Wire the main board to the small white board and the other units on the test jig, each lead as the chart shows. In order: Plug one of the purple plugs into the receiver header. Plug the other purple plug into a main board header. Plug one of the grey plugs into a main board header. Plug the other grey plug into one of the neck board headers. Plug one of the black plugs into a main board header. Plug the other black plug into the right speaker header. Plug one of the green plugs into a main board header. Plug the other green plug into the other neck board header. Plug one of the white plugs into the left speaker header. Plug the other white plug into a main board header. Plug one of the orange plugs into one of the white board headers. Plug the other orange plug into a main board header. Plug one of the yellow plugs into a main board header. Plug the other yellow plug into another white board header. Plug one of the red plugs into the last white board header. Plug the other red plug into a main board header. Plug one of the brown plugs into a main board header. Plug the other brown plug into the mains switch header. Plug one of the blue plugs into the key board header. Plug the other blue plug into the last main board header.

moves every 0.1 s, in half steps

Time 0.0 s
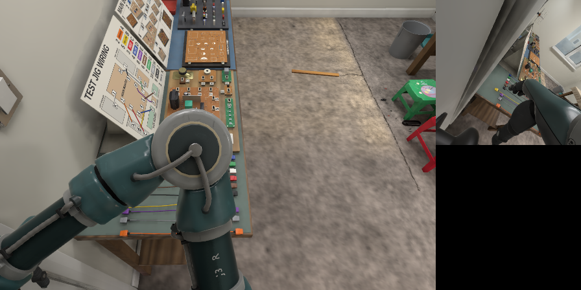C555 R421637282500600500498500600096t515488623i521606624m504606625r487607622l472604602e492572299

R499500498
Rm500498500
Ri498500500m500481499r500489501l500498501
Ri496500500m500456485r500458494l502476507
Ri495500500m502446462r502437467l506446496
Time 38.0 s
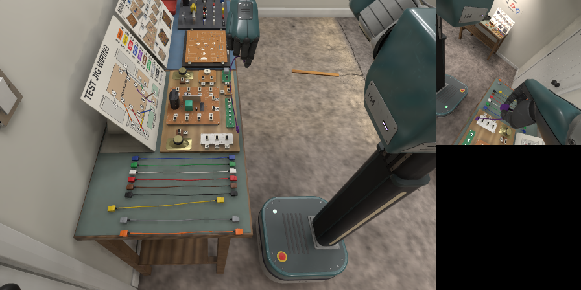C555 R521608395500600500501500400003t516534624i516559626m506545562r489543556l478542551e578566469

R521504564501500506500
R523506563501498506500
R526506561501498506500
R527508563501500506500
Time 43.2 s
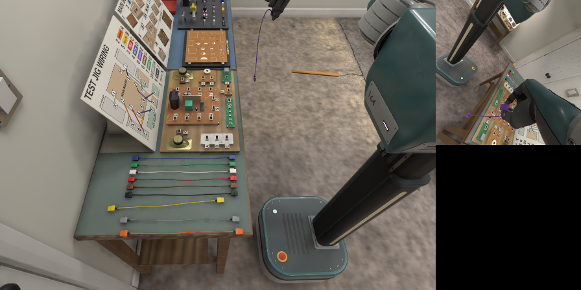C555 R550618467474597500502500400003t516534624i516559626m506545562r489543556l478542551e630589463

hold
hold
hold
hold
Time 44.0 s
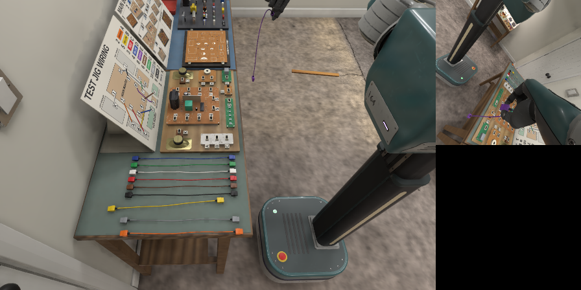C555 R550618467474597500502500400003t516534624i516559626m506545562r489543556l478542551e630589463

hold
hold
hold
hold
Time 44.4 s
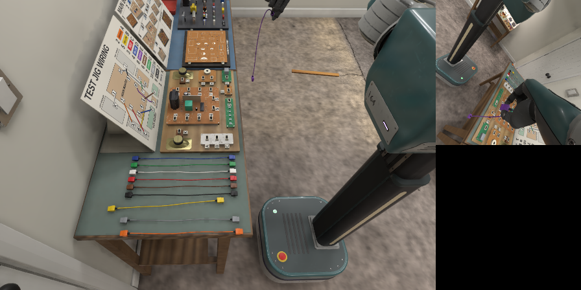C555 R550618467474597500502500400003t516534624i516559626m506545562r489543556l478542551e630589463

hold
hold
hold
hold
R500504496499500503500
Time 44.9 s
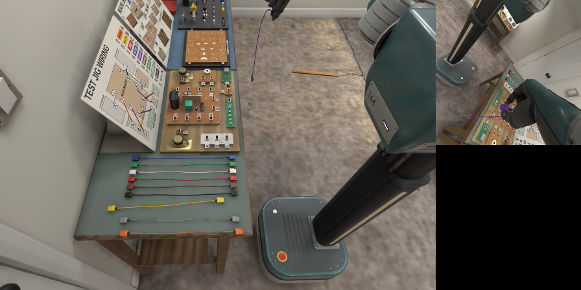C555 R550618467474597500502500400003t516534624i516559626m506545562r489543556l478542551e630589463

R498508497
R499512498500500504500
R499516498501498506500
R502520499500498507500
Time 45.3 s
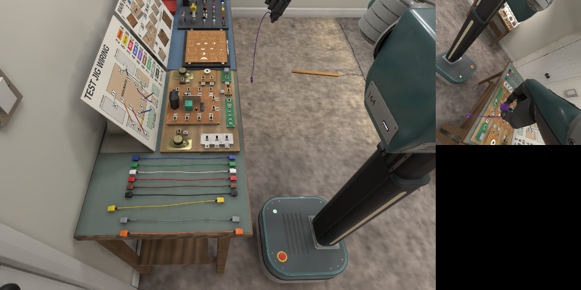C555 R549620467471596500502500400003t516534624i516559626m506545562r489543556l478542551e632590462

R501524502499500510500
R499528503500500512500
R498532501500498512500
R498538501499498514500e512520489
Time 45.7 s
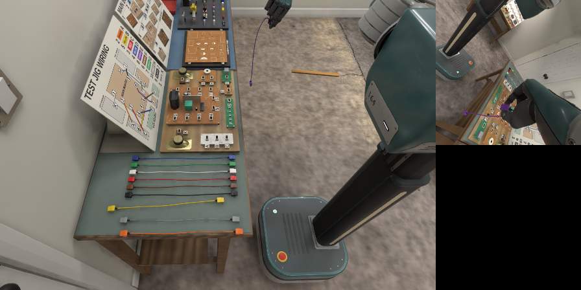C555 R549627468464593499503500400003t516534624i516559626m506545562r489543556l478542551e635592461

R499542503500498516500
R499544503500498516500
R499546503500498516500e509526488
R497544502500500516500
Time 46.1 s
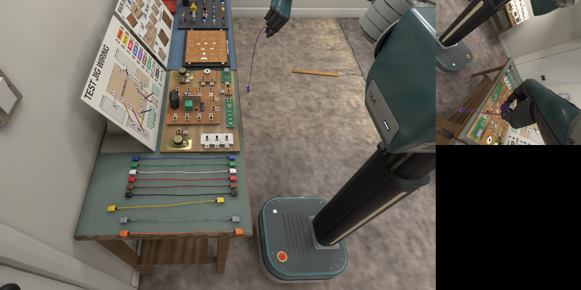C555 R548636469453588498505500400003t516534624i516559626m506545562r489543556l478542551e638597457

R497544502500498516500
R498544504500498516500
R498546504499498514500e502530487
R496544500499498514500
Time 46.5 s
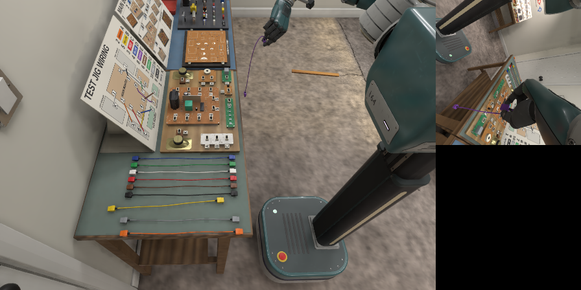C555 R547646470443582497506500400003t516534624i516559626m506545562r489543556l478542551e639603455

R494540501499500514500
R493538500500500512500
R489536497500498512500
R485534495501498509500e488526495
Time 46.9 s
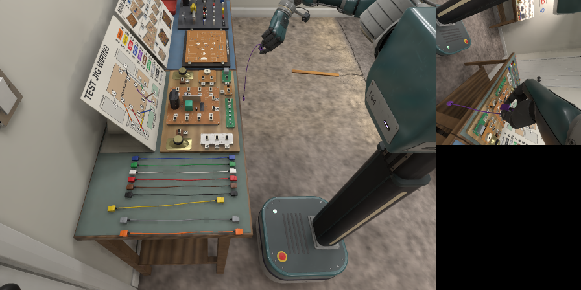C555 R545655470435576496507500400003t516534624i516559626m506545562r489543556l478542551e639608453

R482534492500500507500
R478530490501500506500
R474526487501500506500
R470524485
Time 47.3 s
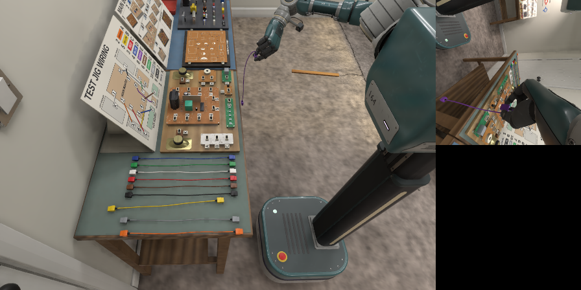C555 R540662469431572496507501400003t516534624i516559626m506545562r489543556l478542551e636612452

R468524484
R469522483
R470520480e477516504
R469518479
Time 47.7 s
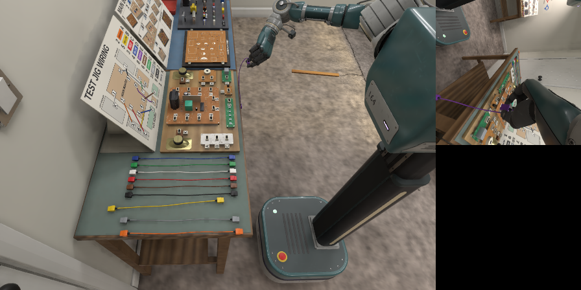C555 R534667465431572496507501400003t516534624i516559626m506545562r489543556l478542551e632614454

R468518477
R467516475
R469516474
R471514470
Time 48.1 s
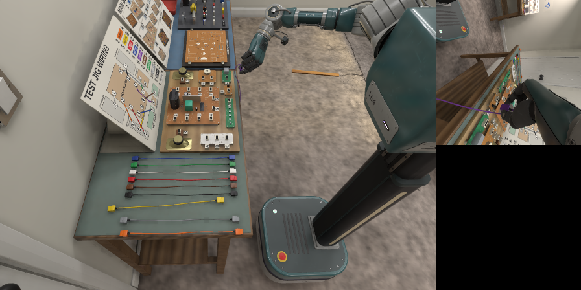C555 R527670461431572496507501400003t516534624i516559626m506545562r489543556l478542551e627616455

R475512468e481514499
R476512470e483522494
R477516472e482548476
R478516474e478568462
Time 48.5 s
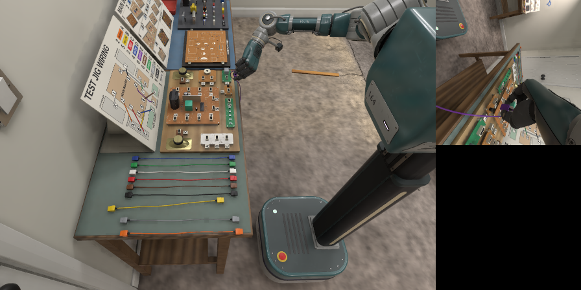C555 R521674454431572496507501400003t516535624i516559626m506545562r489543556l478542551e624622453

R480514473e478568457
R483512475e478554462
R486512480e479542468
R489510485e482532476
